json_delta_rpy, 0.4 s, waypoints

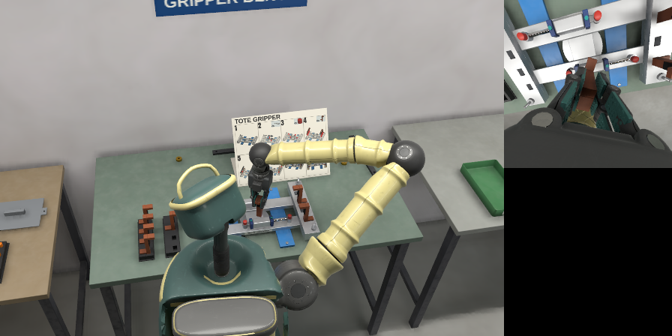R 501 -161 173, 0 0 -100, -40 -91 0, 19. Base. Camera -804 13 1568, 73 -8 -68, -9 -100 2

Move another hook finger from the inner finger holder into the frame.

{"arm": {"position": {"x": 28.8, "y": -114.6, "z": 0.6}, "rotation": {"roll": -0.3, "pitch": -0.5, "yaw": -41.1}, "grip": 0.09}, "base": {"forward": 0.1, "left": 0.1, "turn_left": 0.0}}
